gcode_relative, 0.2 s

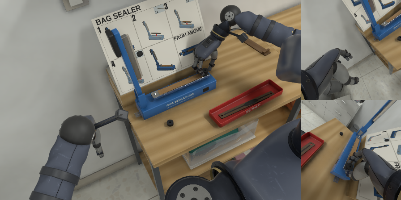R 581 -128 90, 0 0 -100, 0 100 0, 22, tips 15 29 124, 24 66 125, 6 66 125, -10 40 66, -21 39 59. L 399 357 183, 0 0 -100, -100 0 0, 70, tips 15 -5 124, 24 -89 125, 7 -89 125, -10 -40 66, -21 -39 60. Base. Camera -74 310 810, 64 -19 -74, -41 -90 -12

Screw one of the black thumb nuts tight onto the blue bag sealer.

T1 G91 G1 X-0.7 Y0.6 Z-0.4 A0.0 B0.1 C-4.0 S23.1
T1 M100 (thumb) 0.1 -1.7 -0.2
T1 M100 (index) 0.1 0.9 -0.4
T1 M100 (middle) 0.5 -0.9 -0.6
T2 G91 G1 X0.0 Y0.0 Z0.0 A0.0 B0.0 C0.0 S69.7
